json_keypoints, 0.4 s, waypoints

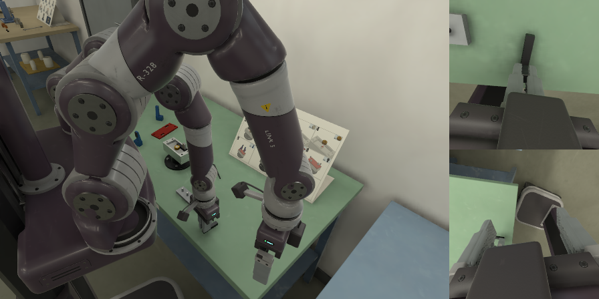R 308 -339 1085, 0 0 -100, -84 -54 0, 94. L 302 -42 831, 0 0 -100, 16 -99 0, 9. Base. Camera 58 -560 1602, 40 68 -62, 87 -49 3
{"right": {"points": [308.2, -339.5, 1205.4, 355.7, -308.3, 1085.4, 259.9, -370.1, 1085.5]}, "left": {"points": [302.1, -42.5, 951.2, 304.2, -56.7, 831.1, 299.6, -28.0, 831.2]}, "base": [0.0, 0.0, 0.000]}

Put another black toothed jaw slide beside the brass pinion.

{"right": {"points": [308.3, -339.3, 1205.4, 355.9, -308.3, 1085.3, 260.1, -370.1, 1085.5]}, "left": {"points": [302.3, -41.9, 971.7, 303.7, -51.6, 851.7, 300.6, -31.8, 851.7]}}
